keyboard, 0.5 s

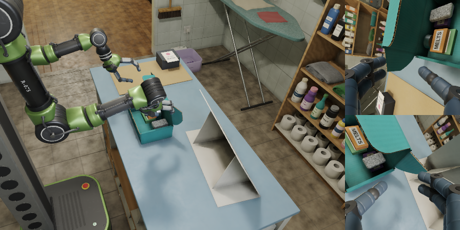R 6 805 860, 44 75 49, 87 -48 -5, 49, tips 0 -34 146, 12 33 147, -12 33 147. L -142 804 1116, 84 55 3, -51 80 -32, 52, tips 0 35 145, 12 -35 146, -12 -35 147. Base. Camera 1025, 4 69 72, 100 -6 0

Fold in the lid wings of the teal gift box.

R> d29 r7 w2 k7 q14 l10 L> d43 r3 w39 k6 q2 j7 x1 thumb 0 1 0
